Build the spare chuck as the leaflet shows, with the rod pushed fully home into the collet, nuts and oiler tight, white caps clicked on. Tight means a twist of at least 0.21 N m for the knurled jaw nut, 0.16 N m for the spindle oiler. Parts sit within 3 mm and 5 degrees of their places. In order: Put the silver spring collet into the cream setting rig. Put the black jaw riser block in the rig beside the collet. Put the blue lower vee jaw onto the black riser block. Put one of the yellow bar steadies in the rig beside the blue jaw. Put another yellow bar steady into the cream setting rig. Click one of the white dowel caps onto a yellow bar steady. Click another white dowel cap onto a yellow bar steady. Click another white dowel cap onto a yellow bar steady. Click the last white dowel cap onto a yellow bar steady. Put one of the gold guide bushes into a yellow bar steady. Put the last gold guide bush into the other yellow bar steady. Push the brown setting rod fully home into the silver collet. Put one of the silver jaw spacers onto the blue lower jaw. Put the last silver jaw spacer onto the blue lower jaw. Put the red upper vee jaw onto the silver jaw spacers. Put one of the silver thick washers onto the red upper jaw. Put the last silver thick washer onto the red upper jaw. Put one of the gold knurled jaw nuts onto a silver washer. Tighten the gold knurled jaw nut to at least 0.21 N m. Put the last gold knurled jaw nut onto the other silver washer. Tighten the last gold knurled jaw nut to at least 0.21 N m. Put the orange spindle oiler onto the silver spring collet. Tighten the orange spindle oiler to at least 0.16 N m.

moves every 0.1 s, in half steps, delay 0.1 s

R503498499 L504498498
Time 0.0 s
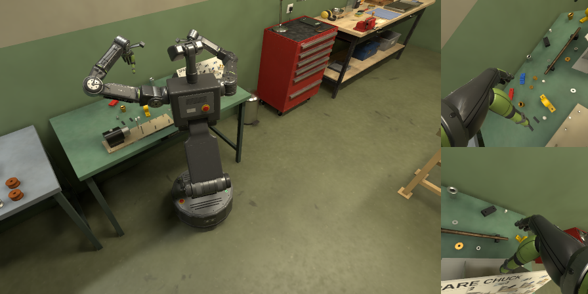C546 R447718693501600500474501596096t515488623i521606624m504606625r487607622l472604602e520705658 L366695614501600500526500404096t515512623i521394624m504394625r487393622l472396602e340676527

R503492499 L504492498
R502478497e500482500 L503478499e500482500
R502462497e500466500 L503462499e500464500
R503450499e498454499 L503450499e500454500
R503450499e498454499 L504450498e502454501
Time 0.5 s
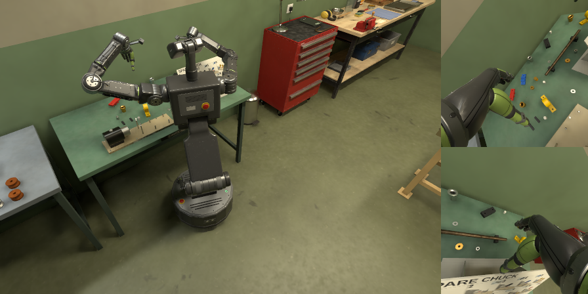C546 R447710693501600500474501596096t515488623i521606624m504606625r487607622l472604602e519698658 L366687614501600500526500404096t515512623i521394624m504394625r487393622l472396602e340669527

R504454498e500458500 L504454498e500458500
R504458498e500460500 L504458498e500460500
R503468499e502466501 L503466499e497466501
R503482499e502480501 L503482499e495480501
hold
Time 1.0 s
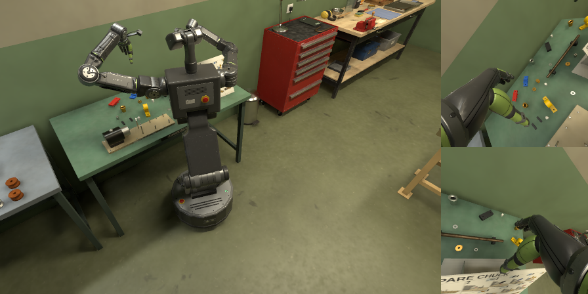C546 R447701693501600500474501596096t515488623i521606624m504606625r487607622l472604602e520688658 L366678614501600500526500404096t515512623i521394624m504394625r487393622l472396602e340659527

hold
R502498497
hold
hold
hold
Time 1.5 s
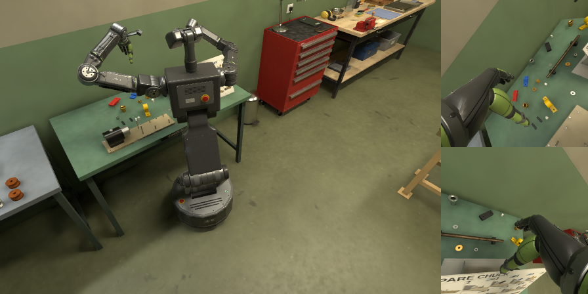C546 R447701693501600500474501596096t515488623i521606624m504606625r487607622l472604602e520689658 L366678614501600500526500404096t515512623i521394624m504394625r487393622l472396602e340659527

R502500497498500503500
R500502493496500507500
R496504491492498509500e507500500 Le501500498
R492506486488498512500e507498500
R492506482486500515500e510502499
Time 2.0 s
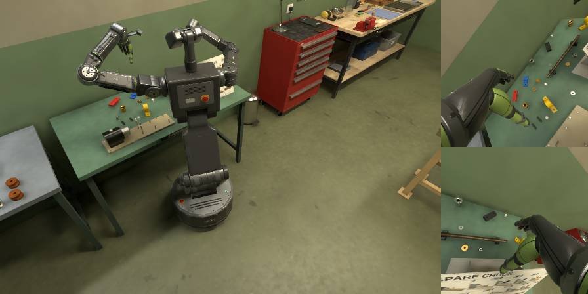C546 R445703691494600494473505596096t515488623i521606624m504606625r487607622l472604602e521689658 L366678614501600500526500404096t515512623i521394624m504394625r487393622l472396602e340659527

R490506478484500519500e517502499
R486506473481500521500e518506497
R484506468475500522500e516506500
R485506463470502527500e519506500 L502498497
R485500459467504529500e527504497
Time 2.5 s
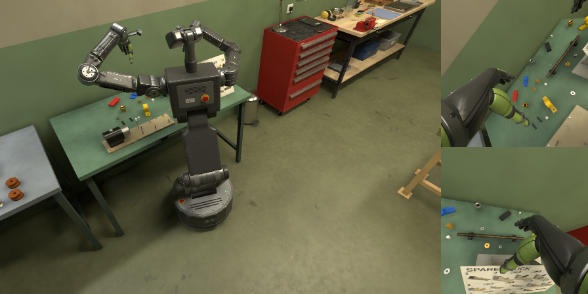C546 R440705683474593474471519594096t515488623i521606624m504606625r487607622l472604602e526690657 L366678614501600500526500404096t515512623i521394624m504394625r487393622l472396602e340659527

R485494454463506531500e525506496
R485488451457506533500e528508496
R486480450452508534500e529510494
R488472449446510536500e529508494
R490462450440514534500e533508492 L503498499
